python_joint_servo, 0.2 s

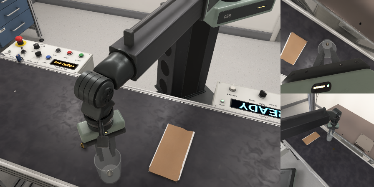R joints 59 358 0 -90 -59, 498 -755 924, 0 0 -100, 0 -100 0, 25. Torso joints 680. Camera 883 -828 1545, -64 30 -71, 43 90 -1
arm.servo_j([1.034, 0.358, -0.003, -1.570, -1.034])
arm.gripper.move(0.025)
torso.move(0.680)

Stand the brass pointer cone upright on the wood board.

arm.servo_j([1.086, 0.351, -0.002, -1.569, -1.086])
